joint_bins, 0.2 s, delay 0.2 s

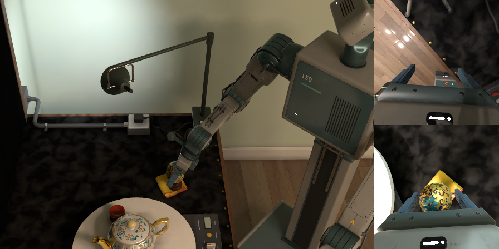R joints -17 27 126 7 -93 -99, 385 -391 66, 28 -26 -92, -90 -39 -17, 92. L joints 43 0 59 0 -102 0, 724 240 96, 0 0 -100, 0 -100 0, 110. Torso joints 796. Camera 1374 432 1543, -57 -45 -69, -66 75 6

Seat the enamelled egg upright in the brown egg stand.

132 124 142 126 110 127 214 128 128 128 128 128 128 255 128
